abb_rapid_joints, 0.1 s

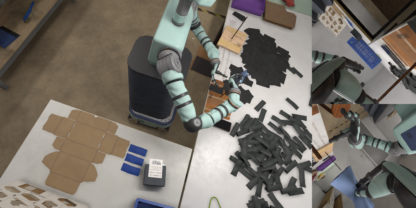R joints 54 59 -58 102 -23 47 -23, 474 -50 1043, 58 81 1, -81 58 0, 0, tips 12 31 106, 19 41 105, 4 40 106. L joints 17 34 -43 114 -104 23 37, 410 -8 898, 85 -51 -12, 52 85 3, 81, tips 13 10 103, 18 -89 104, 3 -90 105. Torso joints 264. Base. Camera 89 -830 1992, -4 42 -91, 95 29 10
T_ROB_R: MoveAbsJ [53.8,59.5,-57.8,102.2,-22.6,47.3,-22.7], vmax, fine, tool0;
T_ROB_R: g_MoveTo 0.0;
T_ROB_R: Set_thumb [12.2,31.0,105.9];
T_ROB_R: Set_index [18.5,41.0,105.2];
T_ROB_R: Set_middle [3.8,40.4,106.2];
T_ROB_L: MoveAbsJ [17.2,33.9,-42.8,114.0,-104.0,22.9,37.2], vmax, fine, tool0;
T_ROB_L: g_MoveTo 80.6;
T_ROB_L: Set_thumb [12.8,10.4,103.3];
T_ROB_L: Set_index [17.8,-89.0,104.3];
T_ROB_L: Set_middle [3.4,-89.5,105.2];
Set_torso [263.9];
Set_base [0.0,0.0,0.0];

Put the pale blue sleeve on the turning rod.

T_ROB_R: MoveAbsJ [54.2,58.8,-58.1,100.8,-22.8,48.1,-22.9], vmax, fine, tool0;
T_ROB_R: Set_thumb [13.5,43.3,102.0];
T_ROB_R: Set_index [17.4,33.7,102.7];
T_ROB_R: Set_middle [3.4,37.2,104.6];
T_ROB_L: MoveAbsJ [17.8,33.6,-42.7,113.1,-103.0,23.1,36.6], vmax, fine, tool0;
Set_base [-0.4,0.0,0.0];
